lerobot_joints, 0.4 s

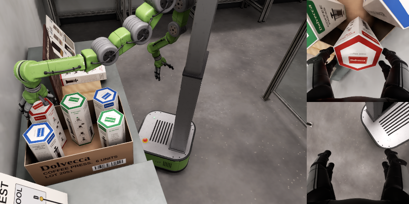R joints 26 -20 15 51 5 -77 -49, 125 -292 631, -39 -10 -92, 52 79 -31, 126, tips 18 -74 147, 18 74 147, -18 74 147, -18 -74 147. L joints 51 40 18 41 155 118 -24, 508 616 1014, 23 -12 -97, 43 90 0, 115, tips 18 65 147, 18 -66 147, -18 -65 147, -18 66 147. Torso joints 842. Base. Camera -170 1178 1821, 17 -68 -72, -96 -29 5
{"right_j1.pos": 26.2, "right_j2.pos": -19.9, "right_j3.pos": 14.6, "right_j4.pos": 51.1, "right_j5.pos": 4.9, "right_j6.pos": -76.8, "right_j7.pos": -49.1, "right_grip.pos": 100, "right_thumb_x.pos": 18.4, "right_thumb_y.pos": -73.9, "right_thumb_z.pos": 146.7, "right_index_x.pos": 18.4, "right_index_y.pos": 73.7, "right_index_z.pos": 146.7, "right_middle_x.pos": -18.4, "right_middle_y.pos": 73.7, "right_middle_z.pos": 146.7, "right_ring_x.pos": -18.4, "right_ring_y.pos": -73.7, "right_ring_z.pos": 146.7, "left_j1.pos": 50.5, "left_j2.pos": 40.4, "left_j3.pos": 17.9, "left_j4.pos": 41.3, "left_j5.pos": 155.0, "left_j6.pos": 118.0, "left_j7.pos": -24.0, "left_grip.pos": 91, "left_thumb_x.pos": 18.3, "left_thumb_y.pos": 65.2, "left_thumb_z.pos": 147.0, "left_index_x.pos": 18.4, "left_index_y.pos": -65.8, "left_index_z.pos": 146.9, "left_middle_x.pos": -18.4, "left_middle_y.pos": -65.0, "left_middle_z.pos": 146.6, "left_ring_x.pos": -18.4, "left_ring_y.pos": 65.7, "left_ring_z.pos": 146.9, "t1.pos": 841.8, "forward.pos": 0.0, "left.pos": 0.0, "turn_left.pos": 0.0}

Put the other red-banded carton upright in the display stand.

{"right_j1.pos": 26.1, "right_j2.pos": -19.9, "right_j3.pos": 14.7, "right_j4.pos": 51.1, "right_j5.pos": 4.9, "right_j6.pos": -76.9, "right_j7.pos": -48.9, "right_grip.pos": 100, "right_thumb_x.pos": 18.4, "right_thumb_y.pos": -73.8, "right_thumb_z.pos": 146.7, "right_index_x.pos": 18.4, "right_index_y.pos": 73.6, "right_index_z.pos": 146.7, "right_middle_x.pos": -18.4, "right_middle_y.pos": 73.6, "right_middle_z.pos": 146.7, "right_ring_x.pos": -18.4, "right_ring_y.pos": -73.6, "right_ring_z.pos": 146.7, "left_j1.pos": 50.6, "left_j2.pos": 41.2, "left_j3.pos": 14.3, "left_j4.pos": 40.1, "left_j5.pos": 158.2, "left_j6.pos": 111.9, "left_j7.pos": -21.7, "left_grip.pos": 70, "left_thumb_x.pos": 18.3, "left_thumb_y.pos": 54.7, "left_thumb_z.pos": 148.6, "left_index_x.pos": 18.4, "left_index_y.pos": -47.0, "left_index_z.pos": 148.6, "left_middle_x.pos": -18.4, "left_middle_y.pos": -44.9, "left_middle_z.pos": 148.1, "left_ring_x.pos": -18.4, "left_ring_y.pos": 46.8, "left_ring_z.pos": 148.5, "t1.pos": 841.8, "forward.pos": -0.1, "left.pos": 0.1, "turn_left.pos": 0.0}
